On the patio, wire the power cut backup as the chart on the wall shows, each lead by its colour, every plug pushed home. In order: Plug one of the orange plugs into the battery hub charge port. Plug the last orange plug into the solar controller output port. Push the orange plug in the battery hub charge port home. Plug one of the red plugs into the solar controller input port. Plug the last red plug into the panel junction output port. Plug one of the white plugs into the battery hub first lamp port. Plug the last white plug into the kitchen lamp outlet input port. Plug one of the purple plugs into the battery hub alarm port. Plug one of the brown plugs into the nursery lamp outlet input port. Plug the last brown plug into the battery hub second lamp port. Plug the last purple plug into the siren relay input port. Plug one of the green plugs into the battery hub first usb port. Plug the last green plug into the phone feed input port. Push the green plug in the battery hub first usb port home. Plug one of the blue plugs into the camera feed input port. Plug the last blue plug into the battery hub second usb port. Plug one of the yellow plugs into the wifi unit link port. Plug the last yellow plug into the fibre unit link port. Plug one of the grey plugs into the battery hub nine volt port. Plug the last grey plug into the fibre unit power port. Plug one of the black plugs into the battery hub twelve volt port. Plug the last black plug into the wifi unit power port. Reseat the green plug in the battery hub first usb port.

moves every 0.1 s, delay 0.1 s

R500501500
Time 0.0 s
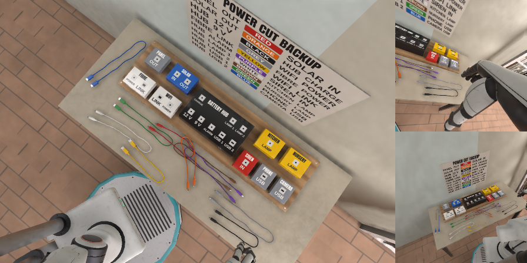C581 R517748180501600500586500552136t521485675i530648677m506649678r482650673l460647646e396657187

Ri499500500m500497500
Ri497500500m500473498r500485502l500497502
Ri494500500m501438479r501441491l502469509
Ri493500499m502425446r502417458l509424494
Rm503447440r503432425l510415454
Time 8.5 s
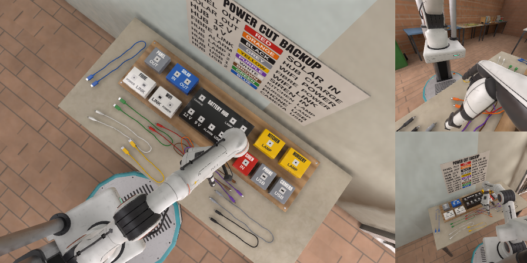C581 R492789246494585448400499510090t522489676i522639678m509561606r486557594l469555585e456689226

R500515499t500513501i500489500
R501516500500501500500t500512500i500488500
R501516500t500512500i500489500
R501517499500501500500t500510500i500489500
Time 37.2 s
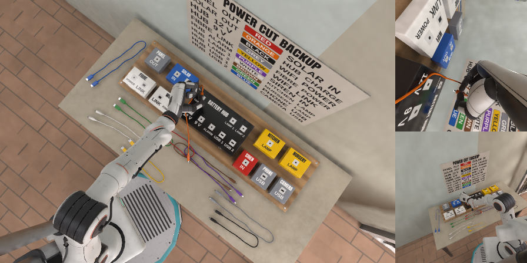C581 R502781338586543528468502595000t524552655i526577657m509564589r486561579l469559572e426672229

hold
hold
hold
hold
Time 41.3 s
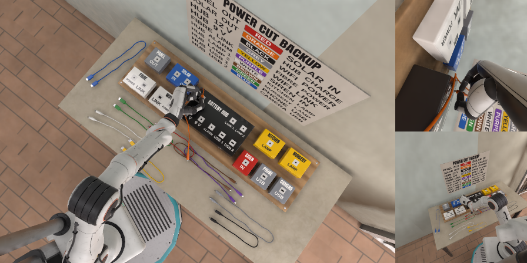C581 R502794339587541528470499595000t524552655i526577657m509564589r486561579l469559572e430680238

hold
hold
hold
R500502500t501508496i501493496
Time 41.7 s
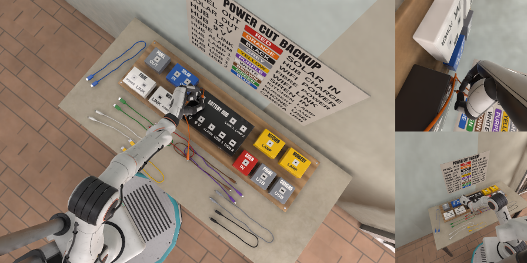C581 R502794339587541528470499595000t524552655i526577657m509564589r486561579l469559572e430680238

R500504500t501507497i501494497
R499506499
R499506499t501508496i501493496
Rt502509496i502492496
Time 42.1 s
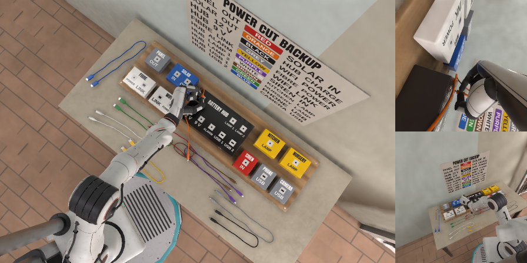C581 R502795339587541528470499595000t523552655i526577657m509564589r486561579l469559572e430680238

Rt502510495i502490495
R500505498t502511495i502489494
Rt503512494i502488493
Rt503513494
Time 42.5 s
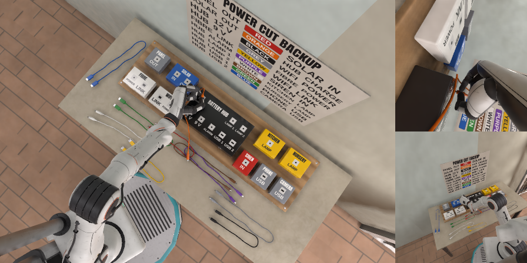C581 R502795339587541528470499595000t523552655i526577658m509564589r486561579l469559572e430681238

hold
R500506499
hold
R499505498
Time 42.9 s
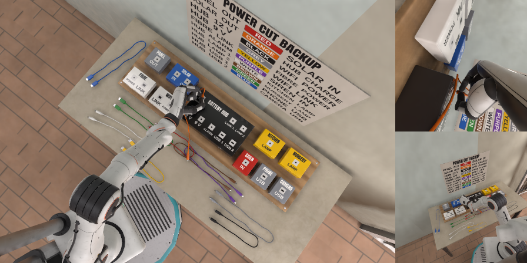C581 R502795339587540528470499595000t523552655i526577657m509564589r486561579l469559572e431681239

R499505498
hold
hold
hold
R500506498t504516492i503484491
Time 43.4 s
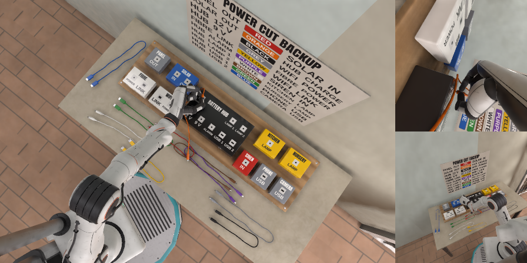C581 R502795339587541528470499595000t523552655i526577657m509564589r486561579l469559572e431681239

R500507498t504518491i504483490
R500508498
R500508498
hold
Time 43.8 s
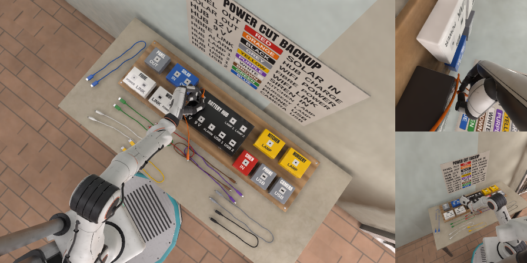C581 R502796339587540528470499595000t521553655i526577658m509564589r486561579l469559572e431681239

R500508498
hold
hold
R500509498
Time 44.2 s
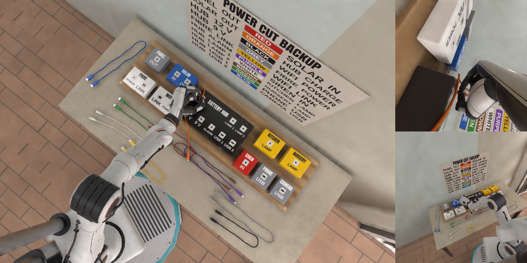C581 R502796339587540528470499595000t521553655i526577658m509564589r486561579l469559572e431681239

hold
hold
hold
hold
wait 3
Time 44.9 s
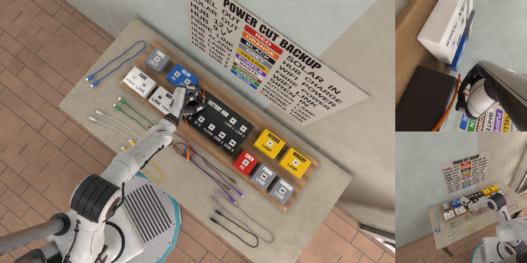C581 R502796339587540528470499595000t521553655i526577658m509564589r486561579l469559572e431681239

R499509498
hold
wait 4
R500504499
R499506499
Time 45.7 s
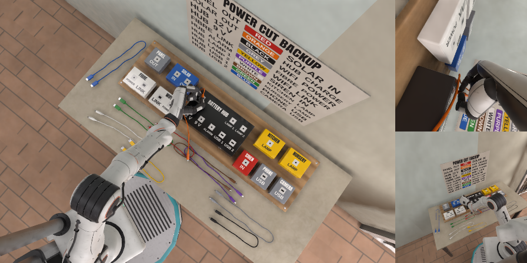C581 R502796339587540528470499595000t521553655i526577658m509564589r486561579l469559572e431681239

R499506499
R499505499
hold
hold
R500501500
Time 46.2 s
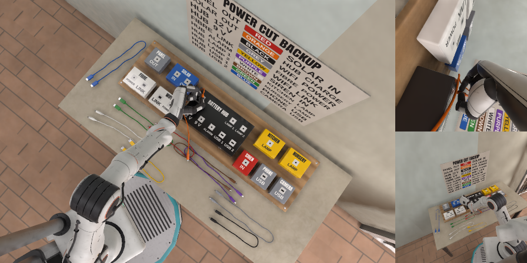C581 R502796339587541528470499595000t521553655i526577658m509564589r486561579l469559572e431681239

hold
hold
hold
R500500499
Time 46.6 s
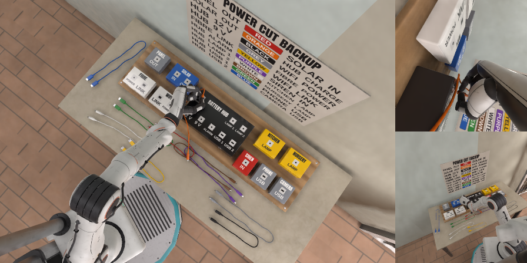C581 R502796339587541528470499595000t521553655i526577658m509564589r486561579l469559572e431681239

hold
R500501500
R500501500
R500500499
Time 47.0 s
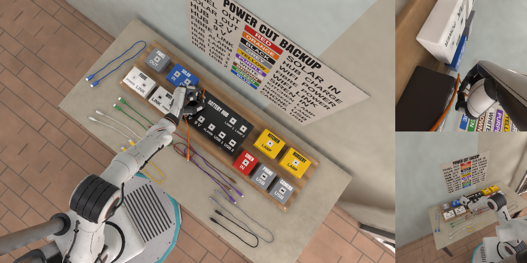C581 R502796339587541528470499595000t522552656i526577658m509564589r486561579l469559572e431681239

hold
hold
hold
hold
Rt504514492i503488492m500499503r500499502l501499502
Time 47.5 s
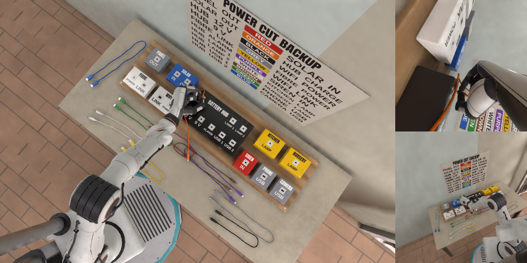C581 R502796339587541528470499595000t522552656i526577658m509564589r486561579l469559572e431681239

Rt503503497i501500496m500499505r500495505l502496504
Rt502495500i499508499m500496512r500497512l501497510
Rt501493501i497510500m500498512r500499507l500498506
R499502499t501493501i498509501m499500510r500500504l500500504
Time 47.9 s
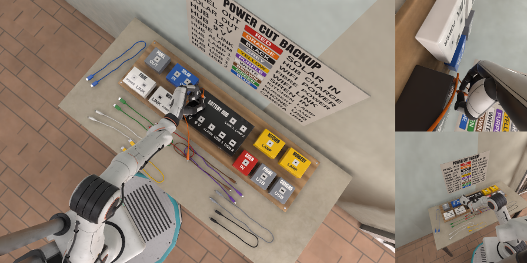C581 R502795339587541528470499595000t524551655i526582656m509561598r486557588l470555580e431681239

Rt500497499i499503500m499500503r500500503l501500503
Rt500500499m500501502
Rr500500503l500500503
Rr500500502
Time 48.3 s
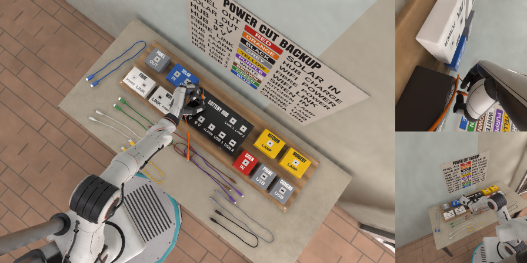C581 R502796339587541528470499595007t524546655i525587656m509562605r486557593l470555584e431681239

Rl500500501
R500502499
R500503499
R501501499
R502498500
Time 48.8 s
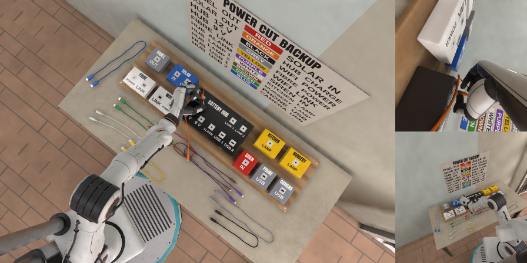C581 R502796339587541528470499595007t524546655i525587656m509562605r486557594l470555585e431681239

R502496500
R502497500
R502499500
hold
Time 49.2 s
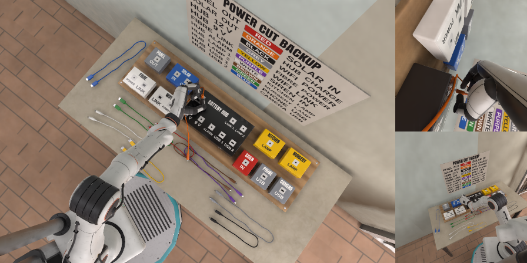C581 R503794339587541528470499595007t524546655i525587656m509562605r486557594l470555585e431680238

hold
R500500499t500502500i500498500
R500499499t500505500i501495500
R500498498
Rt500504500i501495500
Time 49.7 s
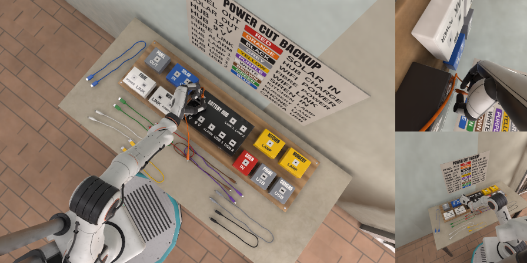C581 R503794339587541528470499595004t524549655i525585656m509562605r486557594l470555585e431680238

Ri500495500
Rt500502500i500495500
Rt500501499i500497499
Rt501508496i502491496m500500497r500500497l500501497
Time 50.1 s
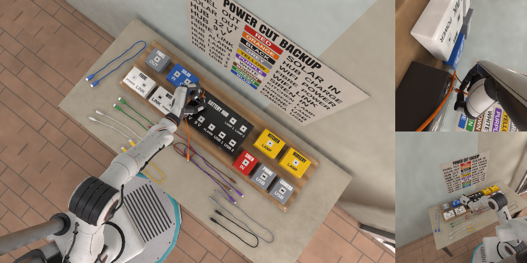C581 R503794339587541528470499595000t524552655i526580657m509562605r486557594l470555585e431680238

Rt502515493i503486492m500499495r500500496l501501496
Rt502516492i503484491r500500496
Rt502516492m500500495r500500496l501501496
Rm500500495r500500496
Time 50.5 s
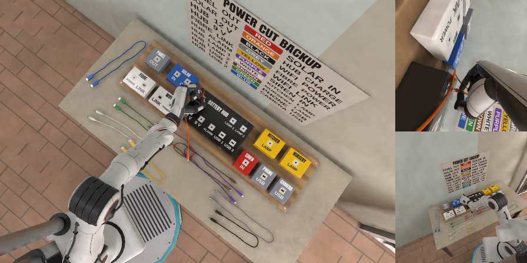C581 R503794339587541528470499595000t525554654i526578656m509561601r486557590l470556581e431680238

Rm500500496r500501496l500501497
Rm500500496r500501496l500501497
Rm500500496r500501496l500501497
Rm500500496r499501496l500501497
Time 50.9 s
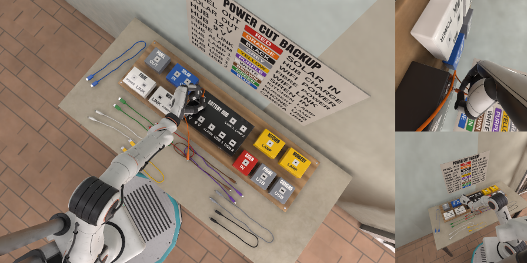C581 R503794339587541528470499595000t525554654i526578656m509562595r486558585l470558577e431680238

Rm500501496r499501497l500501497
hold
Rm500502498r500502498l500501498
R500503500
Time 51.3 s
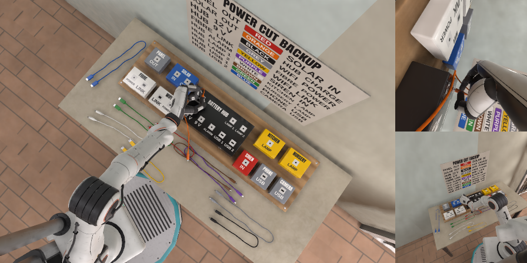C581 R503794339587541528470499595000t525554654i526578656m510563590r486559581l469559573e431680238

R500506500
R500509499
R500510499
R500510498
